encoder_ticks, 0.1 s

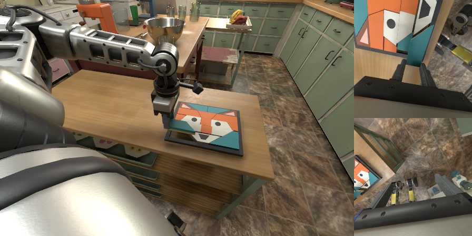R joints 109 40 -79 79 -79 115 -137, 479 -237 314, 0 0 -100, 0 -100 0, 110. L joints 109 71 -116 128 -90 80 -10, 339 277 87, 0 0 -100, -91 -42 0, 36. Torso joints 321. Base. Head 39 46. Camera 103 50 436, 54 44 -72, 63 -78 0
3289,2504,1147,2948,1150,3357,488,110,3291,2856,728,3500,1026,2961,1931,36,321,0,0,2048,2490,2570

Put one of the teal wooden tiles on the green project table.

3289,2504,1147,2948,1150,3358,488,110,3303,2924,739,3465,1032,2996,1833,27,321,0,0,2048,2488,2570
